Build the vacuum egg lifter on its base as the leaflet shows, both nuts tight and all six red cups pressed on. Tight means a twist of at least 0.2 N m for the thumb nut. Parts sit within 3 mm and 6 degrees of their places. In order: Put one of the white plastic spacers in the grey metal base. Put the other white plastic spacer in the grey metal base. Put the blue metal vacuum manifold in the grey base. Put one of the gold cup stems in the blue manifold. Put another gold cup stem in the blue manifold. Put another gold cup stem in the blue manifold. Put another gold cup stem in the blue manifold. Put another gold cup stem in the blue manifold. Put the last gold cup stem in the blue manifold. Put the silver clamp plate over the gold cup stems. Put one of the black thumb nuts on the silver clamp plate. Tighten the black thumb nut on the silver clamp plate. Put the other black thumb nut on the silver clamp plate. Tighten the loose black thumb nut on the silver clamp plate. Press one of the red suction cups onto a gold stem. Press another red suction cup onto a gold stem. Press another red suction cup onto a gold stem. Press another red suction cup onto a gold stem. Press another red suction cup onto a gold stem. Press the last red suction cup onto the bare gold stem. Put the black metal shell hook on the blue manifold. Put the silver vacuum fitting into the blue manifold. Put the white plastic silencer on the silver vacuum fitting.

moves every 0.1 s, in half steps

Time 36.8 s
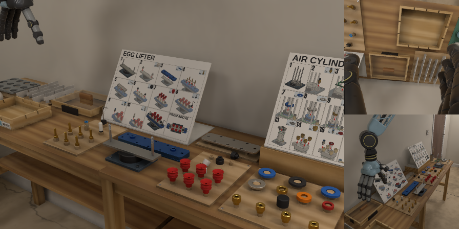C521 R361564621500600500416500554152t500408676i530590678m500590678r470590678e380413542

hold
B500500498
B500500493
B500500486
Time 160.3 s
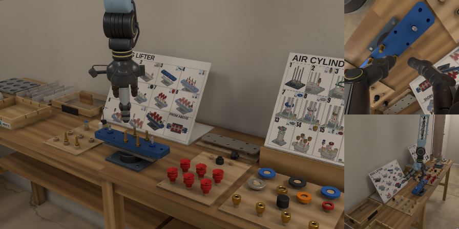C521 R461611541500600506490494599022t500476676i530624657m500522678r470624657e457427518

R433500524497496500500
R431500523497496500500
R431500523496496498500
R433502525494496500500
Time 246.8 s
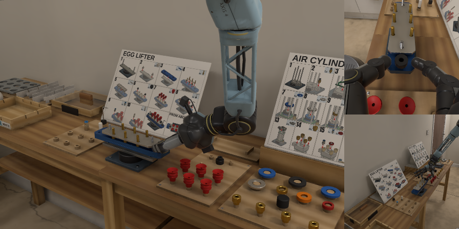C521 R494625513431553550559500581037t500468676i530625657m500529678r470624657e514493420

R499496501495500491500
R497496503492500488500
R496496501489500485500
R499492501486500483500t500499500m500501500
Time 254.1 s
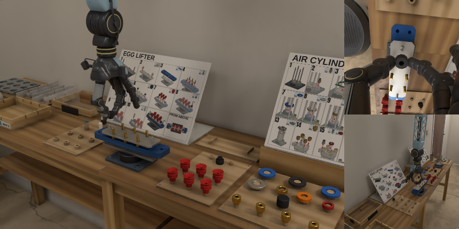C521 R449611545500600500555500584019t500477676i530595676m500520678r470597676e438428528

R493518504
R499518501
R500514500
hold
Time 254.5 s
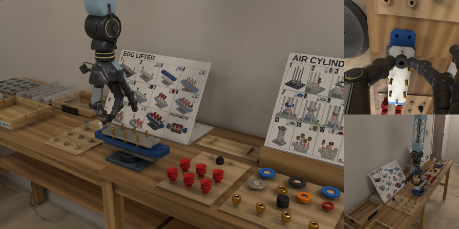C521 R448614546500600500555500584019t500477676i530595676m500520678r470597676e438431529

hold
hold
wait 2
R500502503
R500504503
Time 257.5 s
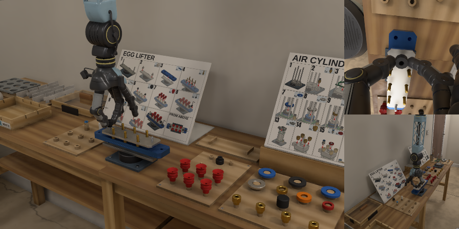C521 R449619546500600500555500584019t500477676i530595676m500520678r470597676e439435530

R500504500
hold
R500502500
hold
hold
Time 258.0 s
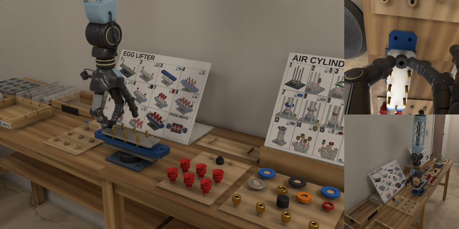C521 R449619546500600500555500584019t500477676i530595676m500520678r470597676e439436530

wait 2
R500500500
R500502500
hold
R500498500
hold
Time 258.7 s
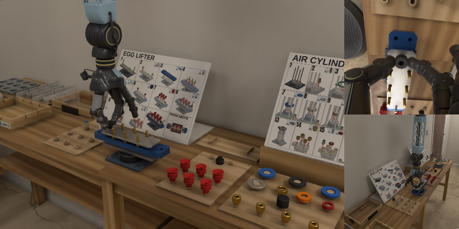C521 R449620546500600500555500584019t500477676i530595676m500520678r470597676e439436530

hold
hold
hold
hold
hold
hold
hold
Rt500506498m500491497r500499500
hold
Rm500492497r500499500
Rr500499500
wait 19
R501500501500502500500
R501500501500514500500
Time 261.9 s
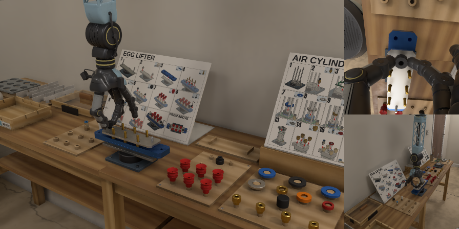C521 R449620546500600500556500583019t500477676i530595676m500520678r470595676e439436530

R500498500500526500500
R500498500500532500500
R500500500500532500500
R500500500500530500500
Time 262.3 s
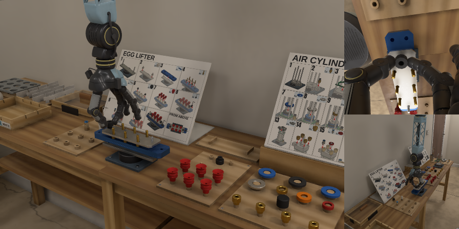C521 R449620546500600500574500568019t500477676i530595676m500520678r470595676e439436530

R500498500500530500500
R500498500500532500500
R500500500500532500500
R500500500500530500500
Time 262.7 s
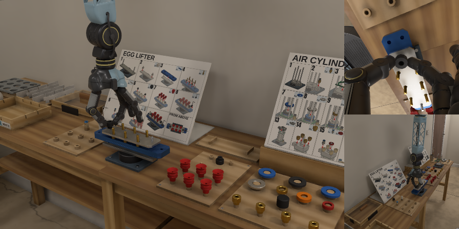C521 R449620546500600500587500549019t500477676i530595676m500520678r470595676e438436531

R500498500500530500500
R500498500500532500500
R500500500500532500500
R500500500500530500500
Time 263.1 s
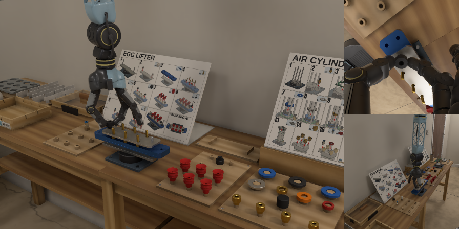C521 R449620546500600500596500527019t500477676i530595676m500520678r470595676e437436531

R500498500500530500500
R500498500500530500500
R500500500500530500500
R500500500500532500500
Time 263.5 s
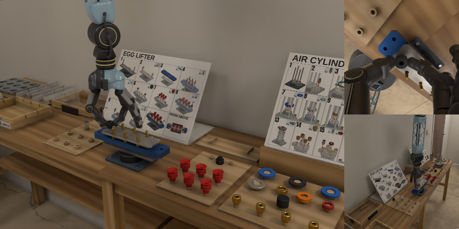C521 R449620546500600500600500505020t500477676i530595676m500520678r470595676e436436531

R500498500500528500500
R500498500500516500500
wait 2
R500500500t500504499m500495499
Rt500501500m500499500r500499500
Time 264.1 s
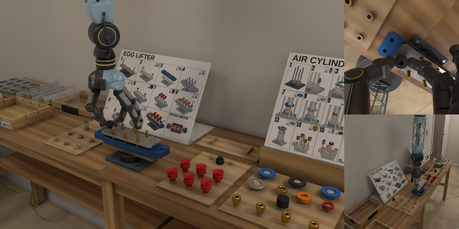C521 R449620546500600500600500495020t500477676i530595676m500520678r470596675e435436532

Rt500499500m500501500r500499500
Rr500500501
Rt500499500m500501500r500500501
Rt500499500r500499500
Rt500497500m500503500r500500499
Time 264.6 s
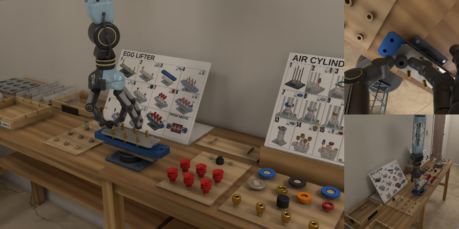C521 R449620546500600500600500495023t500475676i530595676m500522678r470597676e435436532

Rr500499500
hold
hold
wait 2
Rr500498501
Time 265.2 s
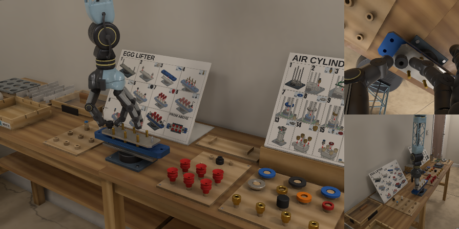C521 R449620546500600500600500495028t500473676i530595676m500524678r470597675e435436532

hold
hold
hold
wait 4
R500500500500494500500
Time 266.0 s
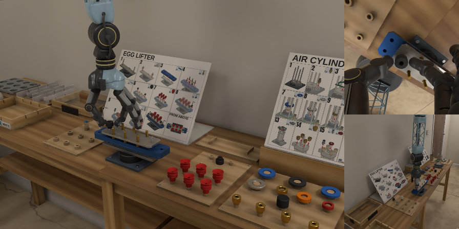C521 R449620546500600500600500495028t500473676i530595676m500524678r470596675e435436532

R500500500500474500500
R500500500500454500500
R501500499500446500500i500506497r500505498
R499498499500444500500i500516491r500517491
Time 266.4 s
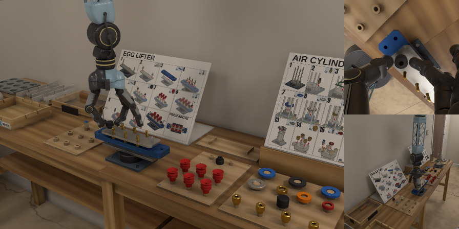C521 R449620546500600500597500523029t500473676i530596676m500524678r470596675e436436531

R499498499500446500500i500520488r500520488
R500500500500446500500i500519487m500501500r500517489
R501500499500446500500i500514490r500513490
R501500499500446500500r500509493
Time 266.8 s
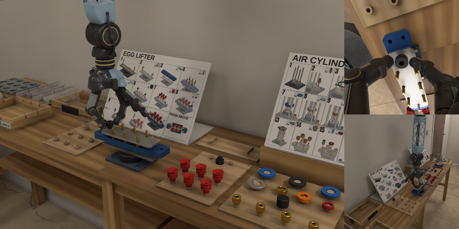C521 R449620546500600500580500560029t500473676i530619662m500525678r470618662e438436530

R500500500500446500500i500505496r500506495
R500500500500450500500i500503498
R500500500500468500500
Ri500501499
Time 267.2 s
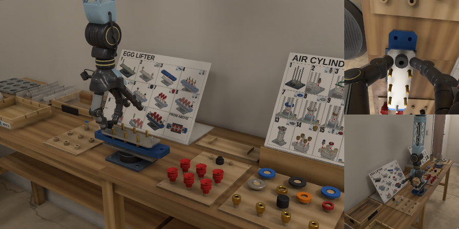C521 R449620546500600500555500584029t500473676i530625657m500525678r470624657e439436530

hold
hold
hold
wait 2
Rt500504500m500496500
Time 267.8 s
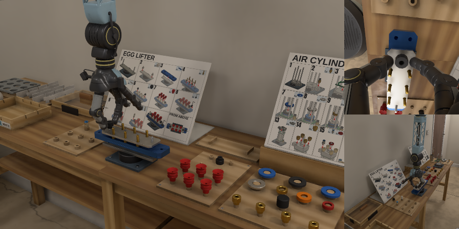C521 R449620546500600500555500584029t500473676i530625657m500525678r470624657e439436530

Rt500506500m500495500
Rm500495500
Rt500503500m500494500
Rt500503499i500499501m500496499r500499500
Rt500506498i500494505m500492497r500496504
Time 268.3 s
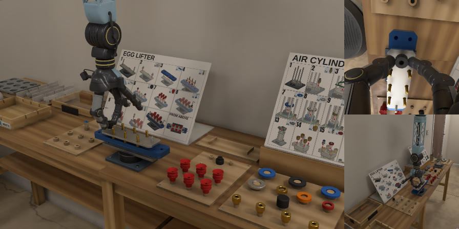C521 R449619546500600500555500584022t500476677i530624657m500521679r470623658e439436530

Rt500507497i500493506m500491496r500493506
Rt500508497i500492506m500490496r500492506
Ri500492506r500492506
Rt500507498i500492506r500492506
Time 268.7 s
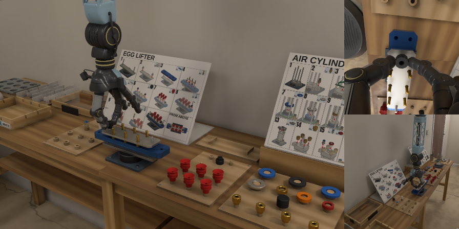C521 R449620546500600500555500584020t500477676i530614665m500521678r470614665e439436530

Ri500492505m500490497r500492505
Ri500492505r500492505
Ri500492505r500492505
Ri500492505r500492505
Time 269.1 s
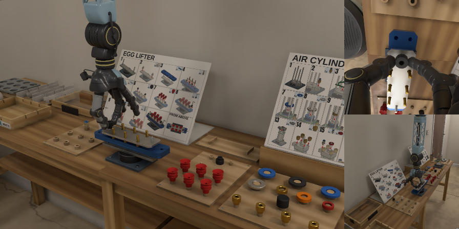C521 R449620546500600500555500584020t500477676i530605671m500521678r470605671e439436530

Ri500492504r500492504
hold
Ri500495502r500496502
Ri500496502r500497501
hold
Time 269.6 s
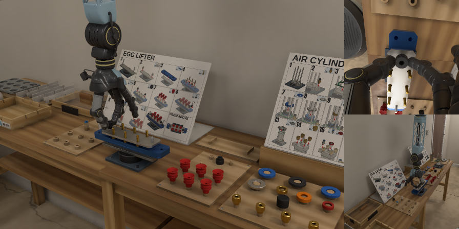C521 R449620546500600500555500584020t500477676i530596676m500521678r470596676e439436530

hold
hold
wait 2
R500498500500504500500
R500498500500512500500
